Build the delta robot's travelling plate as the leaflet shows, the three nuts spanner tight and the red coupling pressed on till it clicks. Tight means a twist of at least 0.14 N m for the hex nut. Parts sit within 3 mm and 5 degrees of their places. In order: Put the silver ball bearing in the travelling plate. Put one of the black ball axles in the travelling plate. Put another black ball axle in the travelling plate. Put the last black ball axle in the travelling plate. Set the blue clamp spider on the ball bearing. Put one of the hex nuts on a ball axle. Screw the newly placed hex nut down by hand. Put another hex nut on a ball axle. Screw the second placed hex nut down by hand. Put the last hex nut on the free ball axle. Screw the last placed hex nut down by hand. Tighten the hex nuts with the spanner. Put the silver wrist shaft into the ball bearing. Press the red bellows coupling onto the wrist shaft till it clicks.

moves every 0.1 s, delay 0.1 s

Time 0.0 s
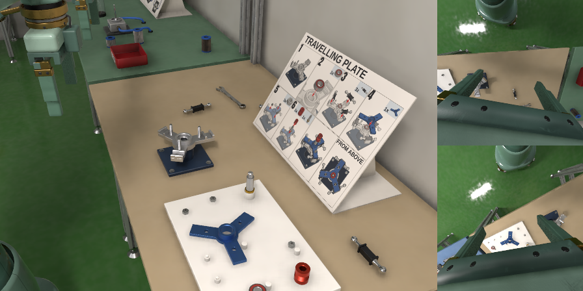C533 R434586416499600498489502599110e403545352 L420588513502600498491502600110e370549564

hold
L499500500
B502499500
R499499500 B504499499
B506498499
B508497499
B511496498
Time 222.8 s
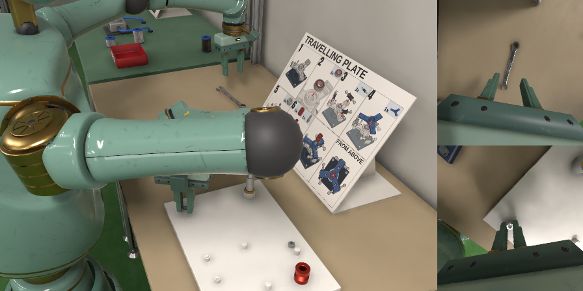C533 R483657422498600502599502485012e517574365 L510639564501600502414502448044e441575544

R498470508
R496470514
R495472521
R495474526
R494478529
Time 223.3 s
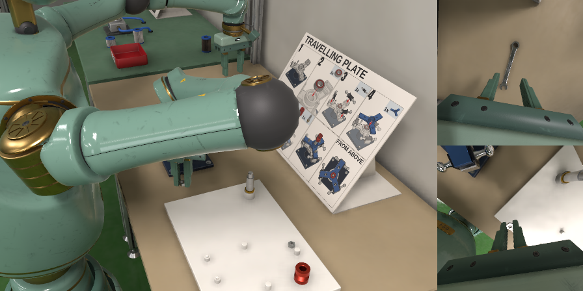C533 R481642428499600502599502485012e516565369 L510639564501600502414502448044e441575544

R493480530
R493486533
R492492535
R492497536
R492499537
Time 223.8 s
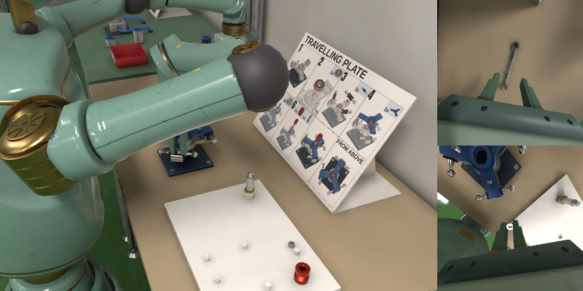C533 R477634447498600501599502485012e513560389 L510639564501600502414502448044e441575544

R492500537
R492500537
R492499537
R492500537
R492502535
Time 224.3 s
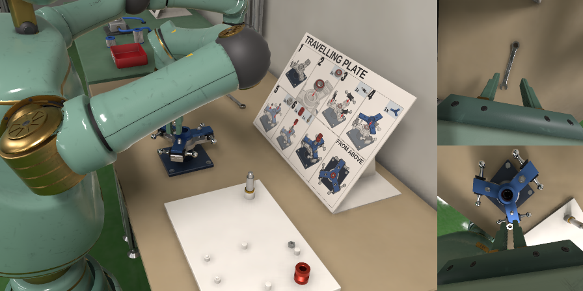C533 R474633465498600501599502485012e509561404 L510639564501600502414502448044e441575544

R492504532
R494505526
R496507520
R497508514
R498507509
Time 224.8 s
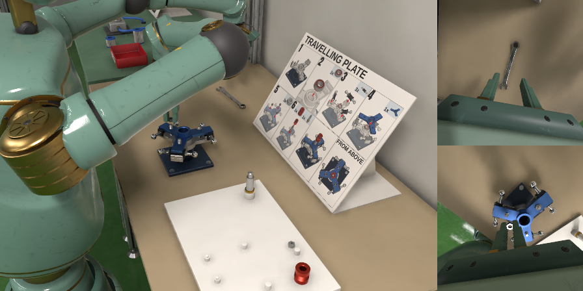C533 R470636480498600501599502485012e502564418 L510639564501600502414502448044e441575544

hold
R500501501500500499500
hold
hold
hold
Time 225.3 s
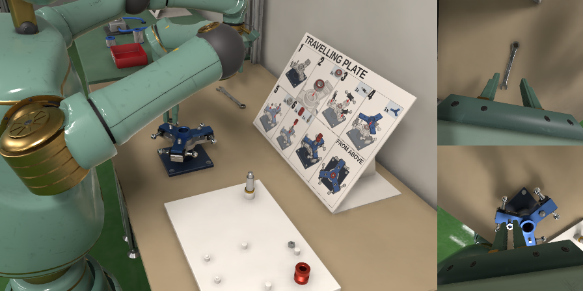C533 R470638483499600501599501485012e501565420 L510639564501600502414502448044e441575544

R499500500
R499502500
R499503500
R499503499
R499502499
hold
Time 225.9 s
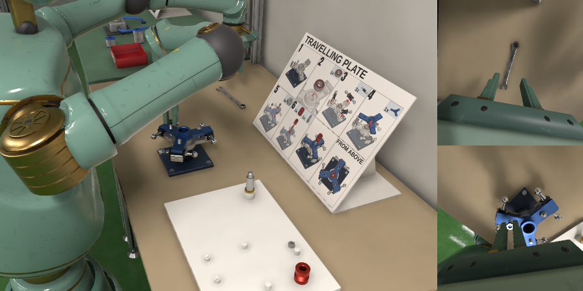C533 R469639483499600501599501485012e501566421 L510639564501600502414502448044e441575544

R500501500
R500501500
R500501500
hold
R499501500
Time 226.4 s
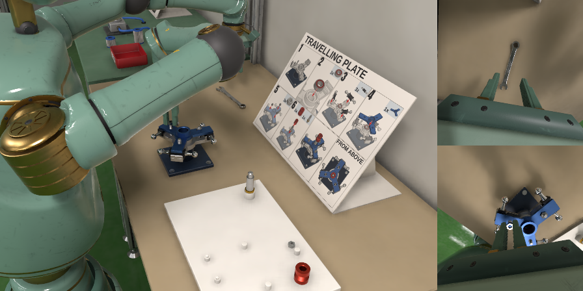C533 R470640483499600501599501485012e501567421 L510639564501600502414502448044e441575544

hold
R500501500
R500501499
R500501499
R500501500
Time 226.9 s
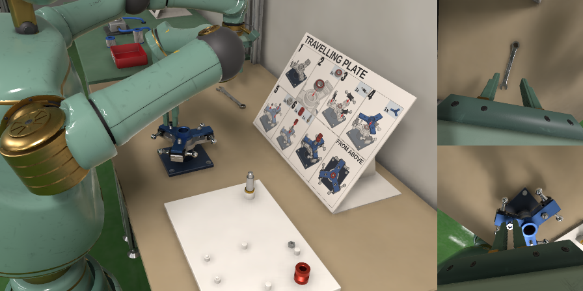C533 R470640483499600501599501485012e501567421 L510639564501600502414502448044e441575544

R500501500
R500501499
R500501499
hold
R500501500
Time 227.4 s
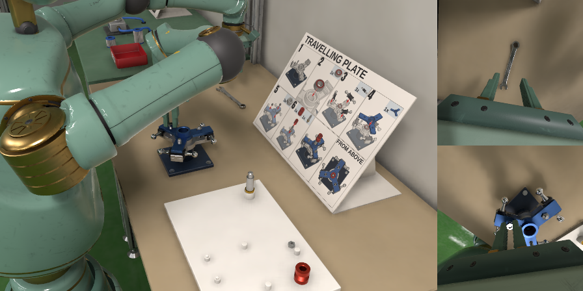C533 R470641483499600501599501485012e501568421 L510639564501600502414502448044e441575544

hold
R500501499
R500501499
hold
R500499499
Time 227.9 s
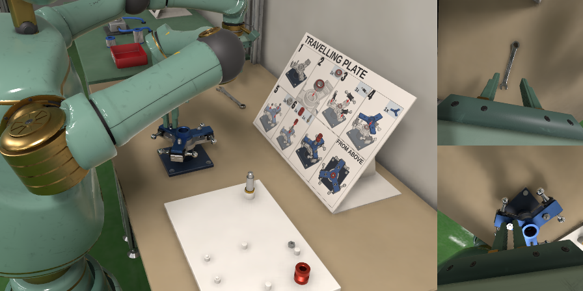C533 R469642483499600502599501485012e501568421 L510639564501600502414502448044e441575544

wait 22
R500499499500503500500
R500499499500509500500
R501499499500514500500
R500499499500516500500
R500499499500516500500
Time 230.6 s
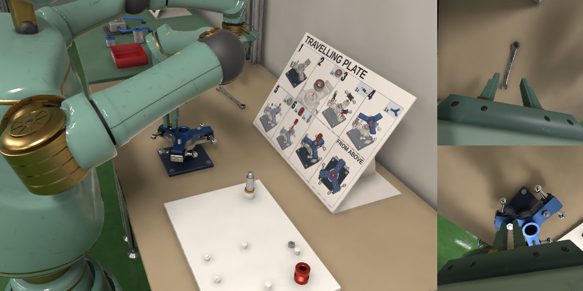C533 R469642483499600502596502472012e501568421 L510639564501600502414502448044e441575544

R500499499500516500500
R500499499500516500500
R500499499500516500500
R500499499500516500500
R500499499500516500500
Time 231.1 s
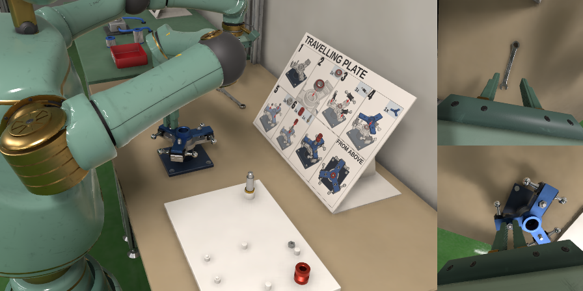C533 R469642483499600502585502448012e502569421 L510639564501600502414502448044e441575544

R500499499500516500500
R500499499500516500500
R500499499500516500500
R500499499500516500500
R500499499500516500500
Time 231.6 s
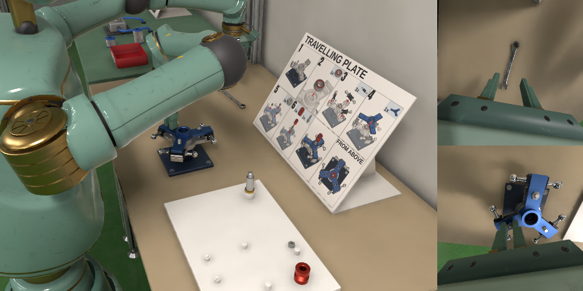C533 R469642483500600502564502423012e502570421 L510639564501600502414502448044e441575544

R500499499499516500500
R500499499499516500500
R500499499500516499500
R500499499500512499500
R500499499500506500500
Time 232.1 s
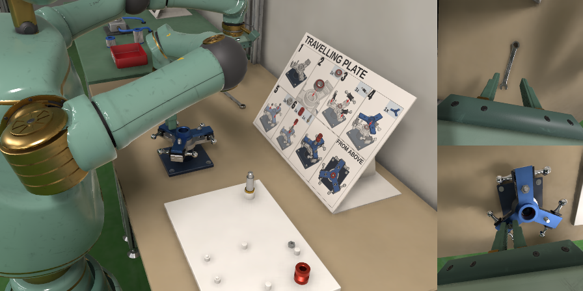C533 R469642483501600502542502409012e502571421 L510639564501600502414502448044e441575544

hold
hold
R500499499500507500500
R500500499500519500500
R500500499500528500500
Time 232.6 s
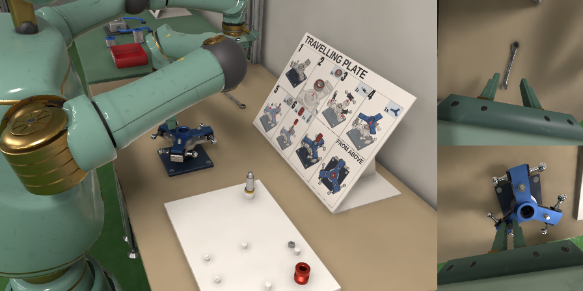C533 R469642483501600502534502406012e502571421 L510639564501600502414502448044e441575544

R500499499500531500500
R501499499500532500500
R501499499500531500500
R501499499500531500500
R501499499500532500500
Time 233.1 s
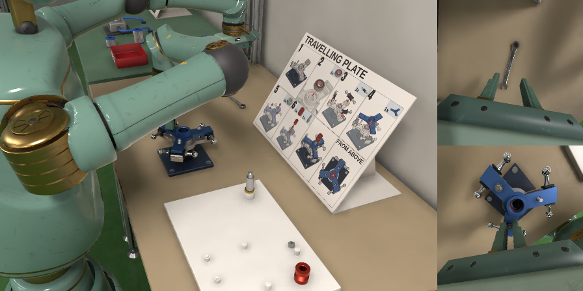C533 R469642484501600502479502402012e503574420 L510639564501600502414502448044e441575544

R500499499500532500500
R500499499500532500500
R500499499500531500500
R501499499499531500500
R501499499500525500500
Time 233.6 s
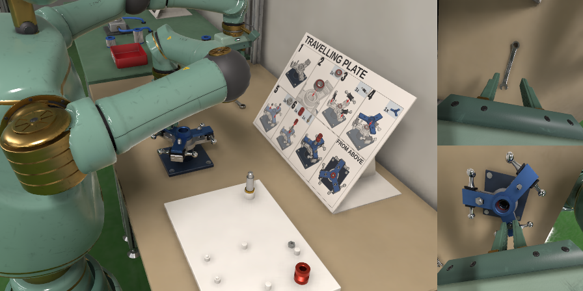C533 R469642484502600501429502430012e503577420 L510639564501600502414502448044e441575544

hold
R501499499500503500500
hold
hold
R500500499500500500515
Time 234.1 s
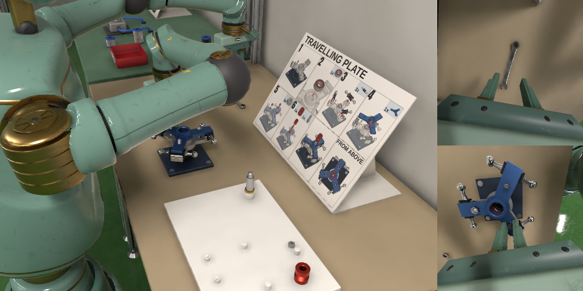C533 R469642484502600500415501448012e504578420 L510639564501600502414502448044e441575544

R500500499500500500509
hold
R499499500
hold
hold
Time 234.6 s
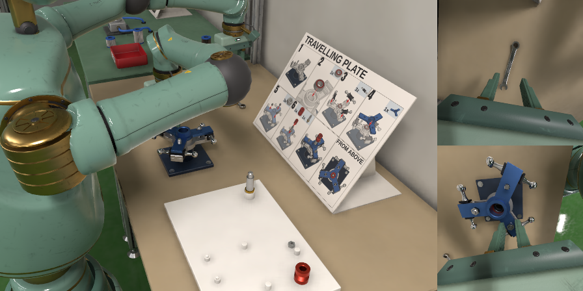C533 R469642484501600500415501448021e504578420 L510639564501600502414502448044e441575544

hold
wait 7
R500499500500493500500
R500499500500481500500
R499500500500472500500
R499500499500468500500
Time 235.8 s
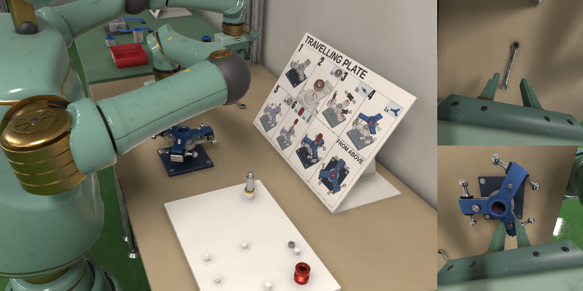C533 R469642484501600500422501437021e504577420 L510639564501600502414502448044e441575544

R499499499500468500500
R500499499500469500500
R499500500500469500500
R499500500500468500500
R499499499500469500500
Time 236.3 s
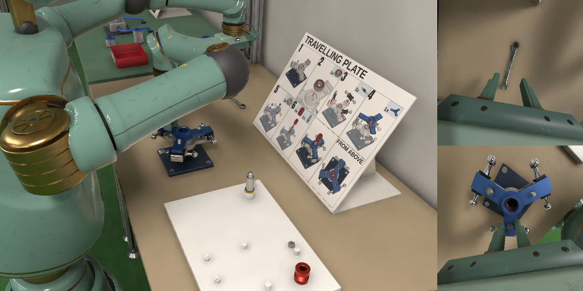C533 R469642484501600501469501405021e503574421 L510639564501600502414502448044e441575544

R500499499500469500500
R500499500500469500500
R500499500500468500500
R499500500500468500500
R499500499500469500500
